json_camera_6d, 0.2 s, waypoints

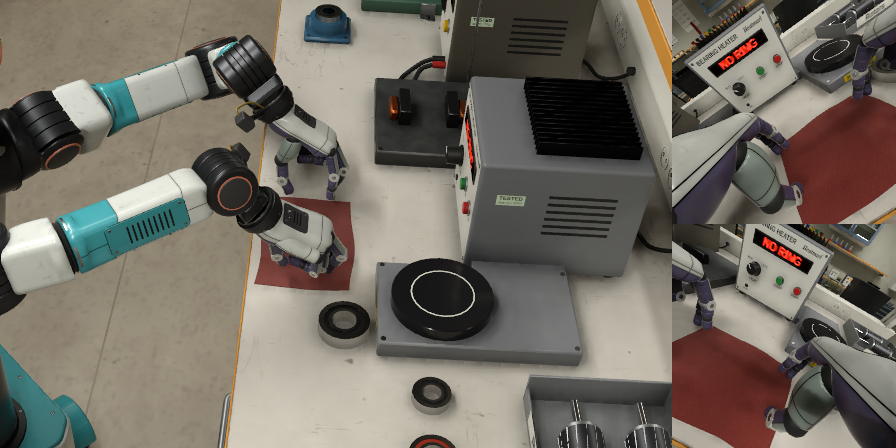R -44 52 1498, -3 59 81, 100 5 0, 50, tips 15 16 122, 24 80 123, 6 80 123, -8 32 78, -18 32 70. L -40 -56 1618, -6 83 56, -100 -6 -1, 50, tips 15 -15 122, 23 -80 123, 6 -80 123, -9 -31 79, -18 -32 70. Camera 1075, 5 -74 -67
{"right": {"position": [-0.044, 0.052, 1.498], "rotation": [0.040, -0.807, 0.590, 0.999, 0.049, 0.000], "gripper": 0.050, "thumb": [0.015, 0.016, 0.122], "index": [0.024, 0.080, 0.123], "middle": [0.006, 0.080, 0.123], "ring": [-0.008, 0.032, 0.078], "little": [-0.018, 0.032, 0.070]}, "left": {"position": [-0.040, -0.056, 1.618], "rotation": [-0.031, 0.559, -0.828, -0.998, -0.064, -0.006], "gripper": 0.050, "thumb": [0.015, -0.015, 0.122], "index": [0.023, -0.080, 0.123], "middle": [0.006, -0.080, 0.123], "ring": [-0.009, -0.031, 0.079], "little": [-0.018, -0.032, 0.070]}}

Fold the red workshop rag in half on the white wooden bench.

{"right": {"position": [-0.042, 0.063, 1.503], "rotation": [0.048, -0.806, 0.590, 0.998, 0.055, -0.007], "gripper": 0.049, "thumb": [0.015, 0.016, 0.122], "index": [0.024, 0.080, 0.123], "middle": [0.006, 0.080, 0.123], "ring": [-0.008, 0.032, 0.078], "little": [-0.018, 0.032, 0.070]}, "left": {"position": [-0.041, -0.050, 1.626], "rotation": [-0.035, 0.559, -0.828, -0.998, -0.067, -0.003], "gripper": 0.050, "thumb": [0.015, -0.015, 0.122], "index": [0.023, -0.080, 0.123], "middle": [0.006, -0.080, 0.123], "ring": [-0.009, -0.031, 0.078], "little": [-0.018, -0.032, 0.071]}}
